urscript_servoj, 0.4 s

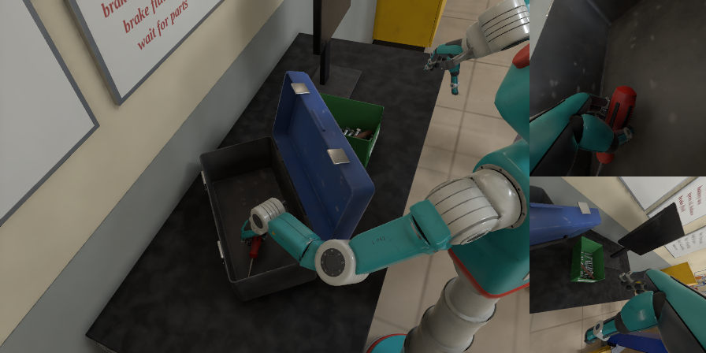R joints 126 9 -69 100 -88 111 -88, 251 42 1432, 0 0 -100, 100 0 0, 63, tips 10 -8 81, 14 69 82, 3 70 83, -8 70 80, -19 69 68. L joints 12 48 1 64 37 -60 27, 307 420 1034, -12 -17 -98, -72 -66 20, 11, tips 10 -21 81, 15 -41 82, 2 -42 82, -8 -42 80, -18 -44 71. Torso joints 614. Camera -214 512 1902, 62 -15 -77, -34 -93 -9
servoj([2.2047, 0.1514, -1.2027, 1.7529, -1.5290, 1.9339, -1.5371]) # right
rq_move(0) # right
set_thumb([0.010, -0.008, 0.081]) # right
set_index([0.014, 0.069, 0.082]) # right
set_middle([0.003, 0.070, 0.083]) # right
set_ring([-0.008, 0.070, 0.080]) # right
set_little([-0.019, 0.069, 0.068]) # right
servoj([0.2099, 0.8291, 0.0115, 1.1105, 0.6499, -1.0408, 0.4708]) # left
rq_move(211) # left
set_thumb([0.010, -0.021, 0.081]) # left
set_index([0.015, -0.041, 0.082]) # left
set_middle([0.002, -0.042, 0.082]) # left
set_ring([-0.008, -0.042, 0.080]) # left
set_little([-0.018, -0.044, 0.071]) # left
set_torso([0.614])

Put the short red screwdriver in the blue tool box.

servoj([0.2116, 0.8304, 0.0118, 1.1095, 0.6510, -1.0419, 0.4690]) # left
rq_move(115) # left
set_thumb([0.010, -0.004, 0.081]) # left
set_index([0.014, -0.059, 0.082]) # left
set_middle([0.002, -0.057, 0.082]) # left
set_ring([-0.009, -0.059, 0.080]) # left
set_little([-0.018, -0.058, 0.072]) # left
